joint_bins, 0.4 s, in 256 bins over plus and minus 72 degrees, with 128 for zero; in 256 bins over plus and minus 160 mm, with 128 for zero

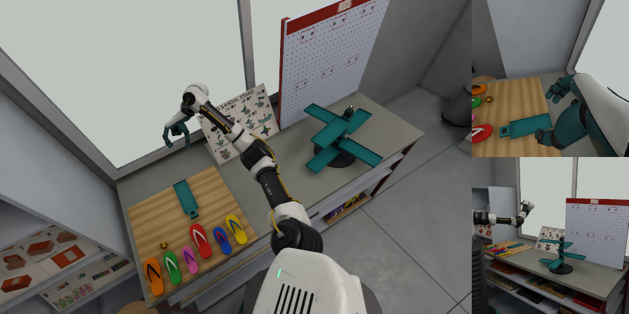R joints 52 68 70 87 -98 0, 458 -570 359, 0 45 -89, 100 0 0, 54, tips 15 12 124, 24 81 125, 6 81 125, -10 40 66, -21 39 60. Torso joints 330. Base. Camera 86 -10 1025, 16 -59 -79, -99 -10 -12

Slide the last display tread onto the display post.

128 128 127 128 128 127 144 128 128 128 128 128 128 128 128 128 128 128 128 128 128 128 128 143 145 138
